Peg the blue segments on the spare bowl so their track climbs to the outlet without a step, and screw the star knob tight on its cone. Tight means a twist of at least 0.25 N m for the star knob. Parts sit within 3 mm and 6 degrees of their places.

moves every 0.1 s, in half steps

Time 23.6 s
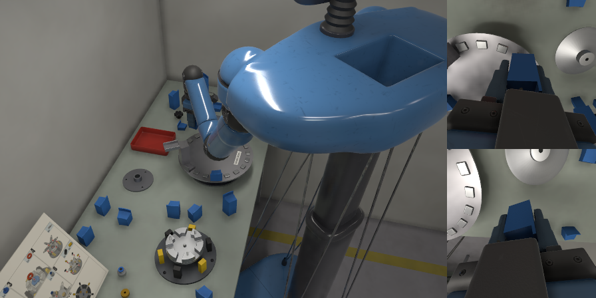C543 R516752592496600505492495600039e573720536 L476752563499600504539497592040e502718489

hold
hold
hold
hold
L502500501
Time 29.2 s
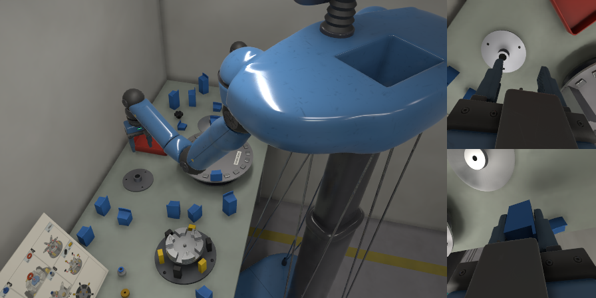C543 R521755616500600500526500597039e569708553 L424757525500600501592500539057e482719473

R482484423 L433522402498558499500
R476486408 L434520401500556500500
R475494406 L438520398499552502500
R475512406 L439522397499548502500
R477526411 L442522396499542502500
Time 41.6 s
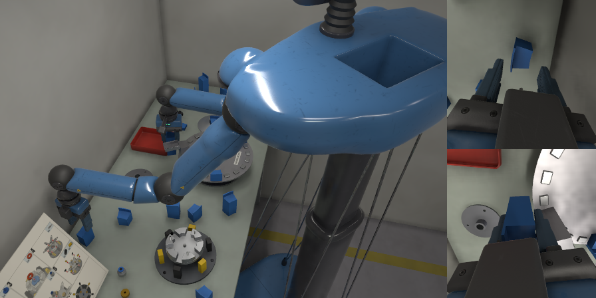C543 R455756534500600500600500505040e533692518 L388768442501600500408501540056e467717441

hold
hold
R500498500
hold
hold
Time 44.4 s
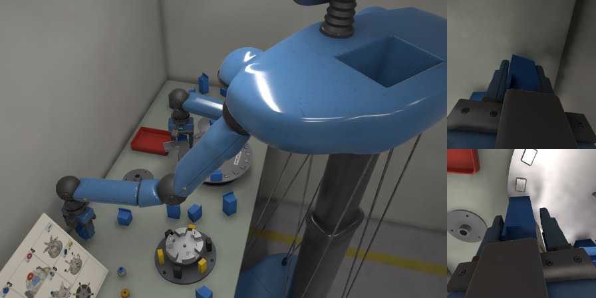C543 R466760534500600500600500504057e544706517 L389778444499600500408499540039e469719442

L529420546499518497500
R502494501 L542438563500532500500
R502476501 L548462573500546500500
R500454500 L550480574501556498500
R497424501501500507500 L549494572501562498500
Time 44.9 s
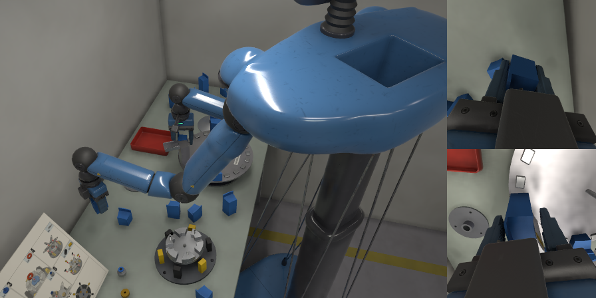C543 R466753534499600500600501504057e544706517 L401766462499600500431500573039e477723447

R502404505504500514500 L547500568501566498500
R522418522505500519500 L548502562500566500500
R546446540506502522500 L550502554500566500500
R569474560508504518500 L554502547500568500500
R587494574508506514500 L560502541500568500500
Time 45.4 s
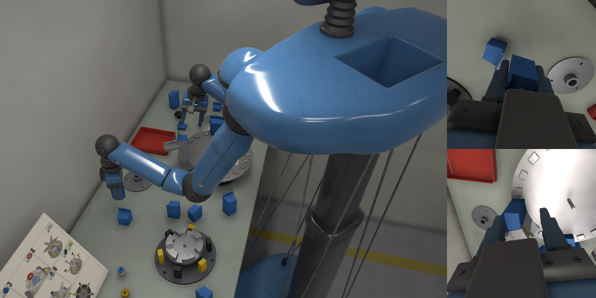C543 R477737545481598506598518503057e554714519 L415767477499600500489500599039e487727451

R593510580507510508500 L561504535500568500500
R595518579505510503500 L558504531501568498500
R596520578503510499500 L559502526501568498500
R596520578503512499500 L562502524500568500500
R596520578504514498500 L567504520500568500500
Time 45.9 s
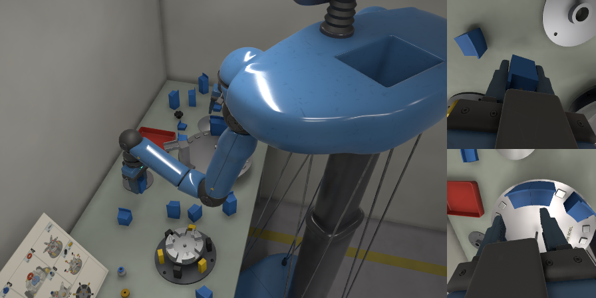C543 R503741566479597512597522494057e572724523 L432768485499600500552500585039e499731451

R596520578505514496500 L568504518500568500500
R596518578503512495500 L569504516500568500500
R595518577502512497500 L571502513500566500500
R595522577499512493500 L573502509500566500500
R596528575497510489500 L577504509500566500500
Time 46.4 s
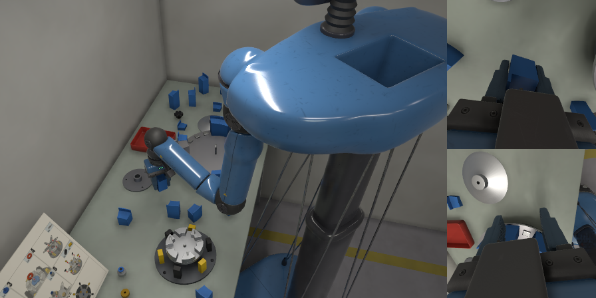C543 R529747588485598515597517483057e585727526 L452768489499600500593501536039e513734445

R591544567490508485500 L583504508500562500500
R583562556483506481500 L587504505499558497500
R561576542482504483500 L585504504499550497500
R540582527485502487500 L577504502499538497500
R521568512491500492500 L556502499501524498500
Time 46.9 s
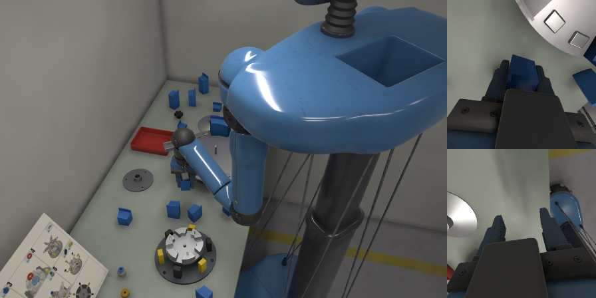C543 R547766600499600500598501478057e588726533 L474769490500600500600500490039e525734434

R508544502 L533502498501512498500
R501520498 L517500498500506500500
R498504499501500498500
hold
L499500502
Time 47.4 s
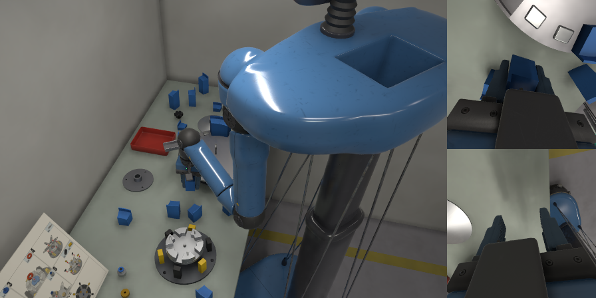C543 R547770600500600500598500478057e588726533 L477770490500600500599500486039e527733431

hold
hold
R501496498 L500494500
R501482498e500482500 L500482500e499482502
R500466500e500464500 L500466500e500464500
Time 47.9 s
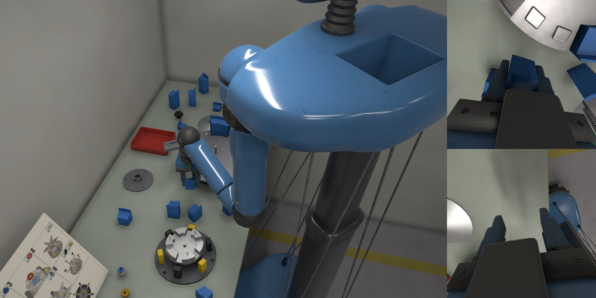C543 R547767600500600500598500478057e589725533 L477767490500600500599500486039e527732432

R499452502e499456502 L500454500e499456502
R500448500e499458502 L501448498e498460503
R500454500e499460502 L501452498e499460502
R501460498e500460500 L500460500e499460502
R501466498e501460498 L500466500e500460500
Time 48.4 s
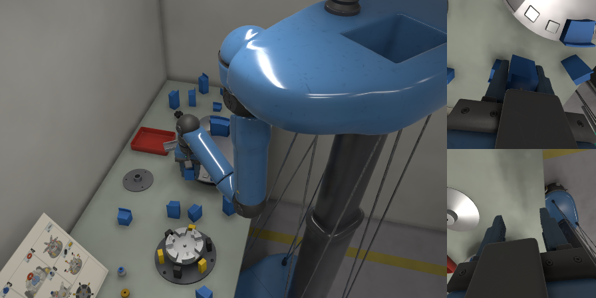C543 R547754600500600500598500478057e588713533 L477754490500600500599500486039e527720432

R500478500e501466498 L500478500e501464498
hold
hold
hold
hold
B500500501
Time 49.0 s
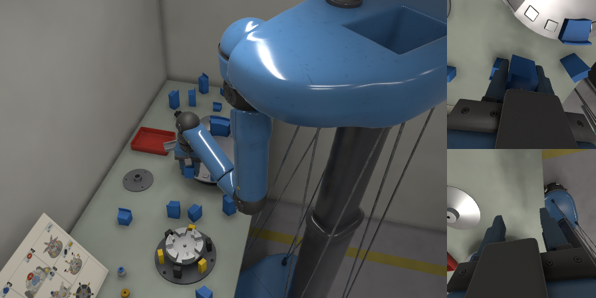C543 R547753600500600500598500478057e589709533 L477753490500600500599500486039e527716432

B499496510
B498490526
B498483542
B498480553
B498479555
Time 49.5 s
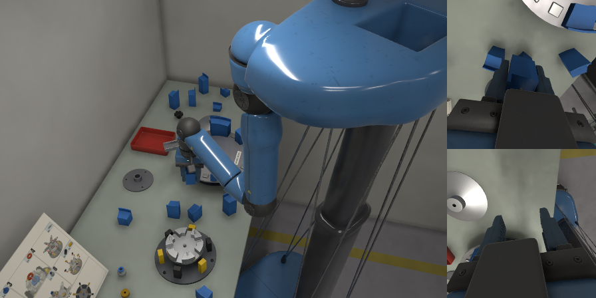C543 R536752598500600500599500490057e585709537 L479753481500600500600500498039e536716429

B498482547
B498487533
B499495515
hold
hold
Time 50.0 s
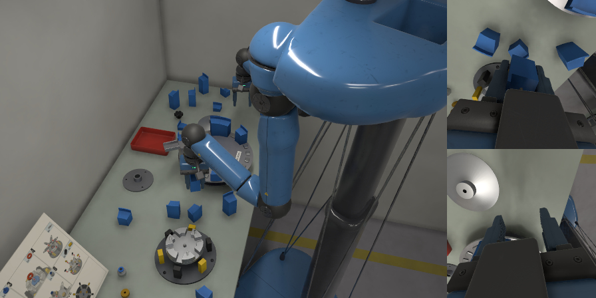C543 R527753597500600500600500500057e581709541 L482752475500600500600500508039e544716428

hold
hold
hold
R510504509 L516500518500508500500
R518510519 L529504537500520500500
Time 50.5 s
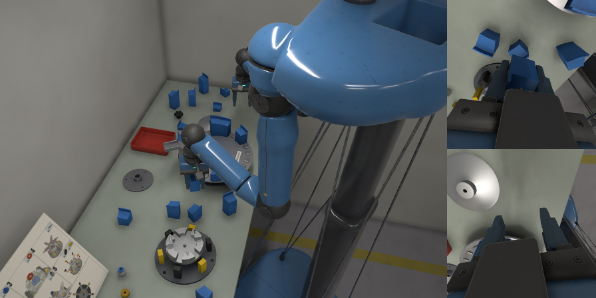C543 R527753597500600500600500500057e582709541 L483753476500600500600500506039e543716428

R529520534500502500500 L541506556500540500500
R541528548500504500500 L553506570500560500500
R550534558500506500500 L556506572501570499500
R554536562500506500500 L553506570501574499500
R556536564500508500500 L550506564501578499500
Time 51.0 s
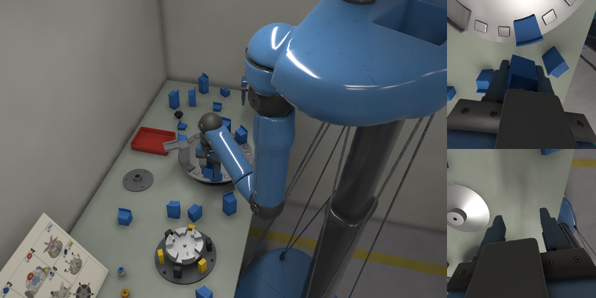C543 R539761611500600500600500496057e585708546 L497755493499600500588500452039e538716428

R556534564501508501500 L545506560501580499500
R555534561501506501500 L541506556500580500500
R551534560500506500500 L541504553500580500500
R545530552501506499500 L541504553501578499500
R537522542 L541506553501578499500
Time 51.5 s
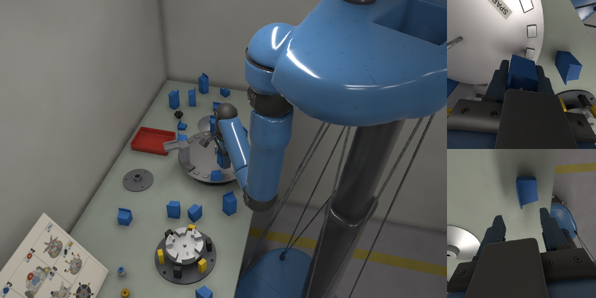C543 R553771627500600499599500490057e587704556 L509756509499600500530500405039e534717436

R525514528 L541506553500580500500
R516508518 L542504555500580500500
R507504507 L542504555500578497500
L542504555500578497500
L545504557501578499500
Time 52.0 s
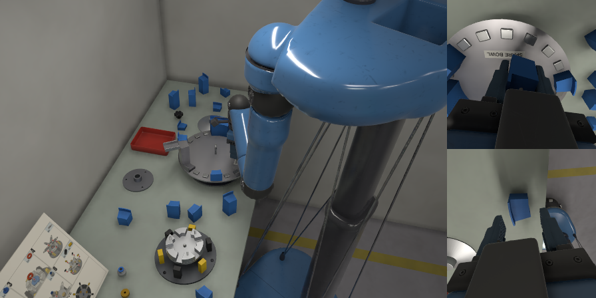C543 R557773632500600500599500489057e588703559 L520758524500600499456499410039e532716447

L548506563501576499500
L552508568501574499500
L556510572501570499500
L559516575500556500500
L556522572500540500500
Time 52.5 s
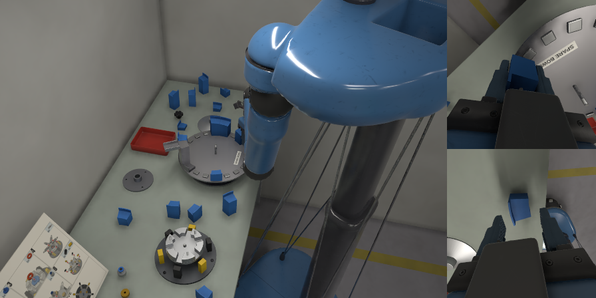C543 R557773632500600500599500489057e588703559 L535761544500600499410499457039e535712465

L539524552501520499500
L521522527
L508512510503500500500
hold
hold
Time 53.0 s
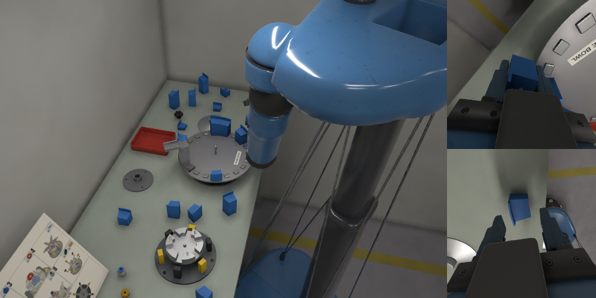C543 R557773632500600500599500489057e588703559 L541766551500600500406500466039e536709472

hold
L500500500
hold
R499514501 L491500498
R497538500 L474502490
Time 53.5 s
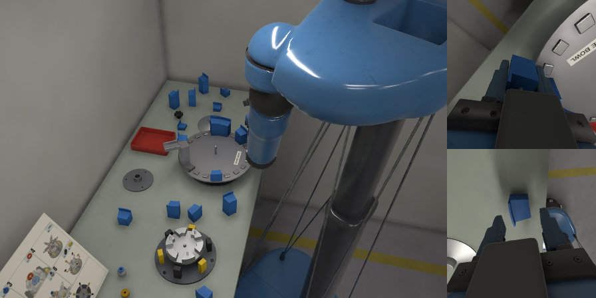C543 R557774632500600500599500489057e588703559 L540766551500600500406500465039e536709471

R497548497 L462504485
R497544497 L461502486
R499530499500500500460 L467500489
R500512500500500500460 L475502488
R501502501501500501460 L484504494
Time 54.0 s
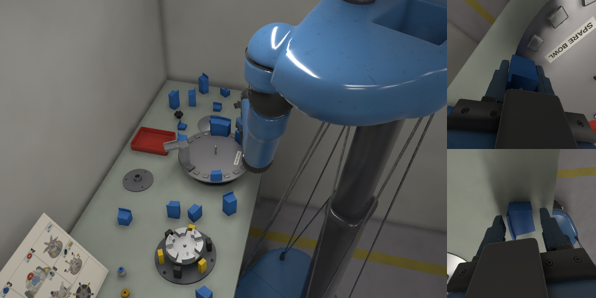C543 R556784632500600500599500489057e587701562 L531767548500600500406500465039e533711468

L491506498
R501498499500500500460 L497510497
R501498499500500500490 L499512499
R499498499500500500490 L499514499
R500500500500500500490 L500514500
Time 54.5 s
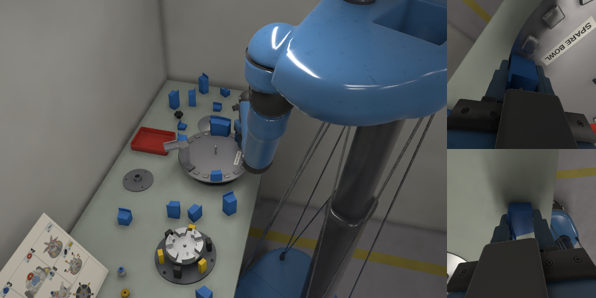C543 R556784631500600500599500489035e587701561 L530770547500600500406500465039e533711467

L500508500
hold
hold
hold
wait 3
R496500502
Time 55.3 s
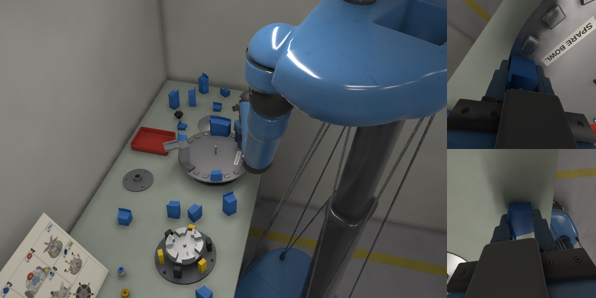C543 R557784631500600500599500489035e587701562 L530770547500600500406500465039e533711468

hold
hold
hold
R504490493 L501504501500500500517
R508480483 L501502501
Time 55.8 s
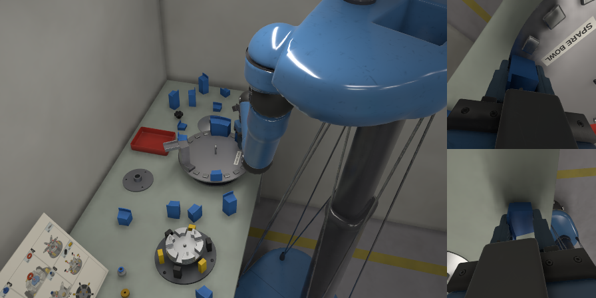C543 R556783631500600500599500489035e587702561 L530770547499600500406499465039e533711468

R518474462500496500500 L501500501
R529472438499490499500
R536476422499484499500
R538480416500476500500 L501494499
R540484414499468501500 L500474497
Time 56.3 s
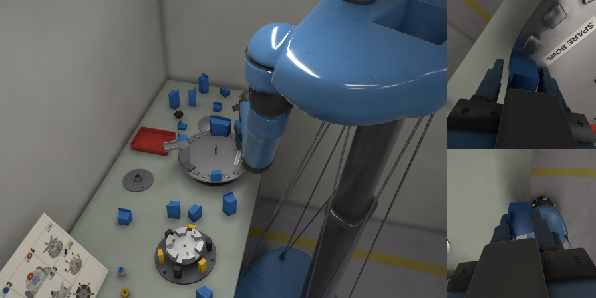C543 R564776614500600501600500501035e596712541 L530770547500600500406500465056e533711468

R538486413497464500500 L499448499503500500500
R538488416499462499500 L496414499506500500500
R537490417499460499500 L487388494508498500500
R534488418500456500500 L469384480516486501500
R531488418500454500500 L452398467518472501500
